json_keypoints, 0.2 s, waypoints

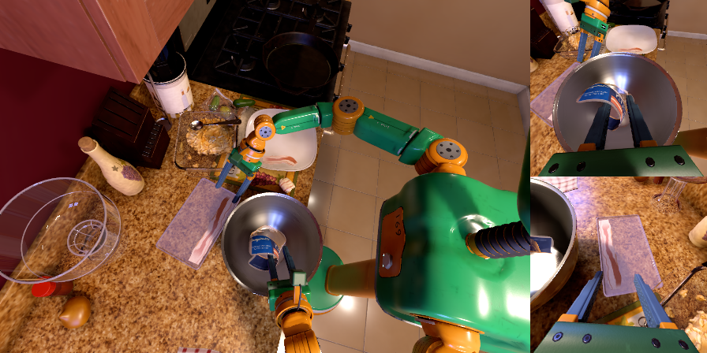R 516 -74 68, 27 58 -77, 90 -43 -1, 58. L 337 64 143, 27 -70 -67, -93 -37 1, 28. Camera 400 152 757, 3 -41 -91, -96 -26 8
{"right": {"points": [482.9, -143.8, 160.2, 480.8, -57.6, 68.2, 550.7, -91.2, 67.7]}, "left": {"points": [305.1, 147.6, 223.4, 315.2, 55.3, 143.7, 359.4, 72.9, 143.2]}}

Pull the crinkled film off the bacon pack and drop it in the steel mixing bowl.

{"right": {"points": [483.5, -143.1, 160.8, 481.3, -56.9, 68.8, 551.2, -90.5, 68.3]}, "left": {"points": [305.5, 148.3, 223.3, 307.1, 52.4, 143.9, 368.2, 76.7, 143.2]}}
